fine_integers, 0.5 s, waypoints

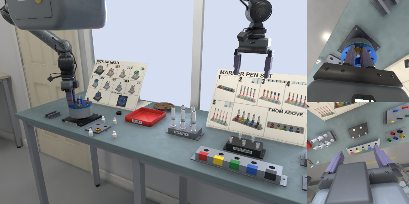R 434 -483 316, 0 0 -100, 0 -100 0, 94. L 215 351 104, 0 0 -100, 81 58 0, 21. Base. Camera -445 -729 496, 74 59 -32, 62 -79 -2
43421,-48346,31571,31415,-4,-2,9400,21525,35126,10408,14337,27939,7,2136,0,0,0

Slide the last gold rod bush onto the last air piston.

43420,-48345,31572,31416,-5,-2,9400,21519,35131,11200,14471,27852,36,3636,-4,0,1
